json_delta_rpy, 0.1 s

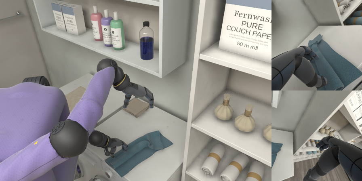R 490 73 510, 0 0 -100, 100 0 0, 83, tips 17 -11 104, 26 92 107, 7 92 107. L 371 208 75, 3 0 -100, -80 -60 -2, 55, tips 17 -5 105, 26 -76 107, 7 -76 107. Camera 478 -628 1062, 1 82 -57, 100 -4 -5

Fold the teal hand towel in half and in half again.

{"left": {"position": {"x": 1.0, "y": 0.0, "z": -3.0}}}
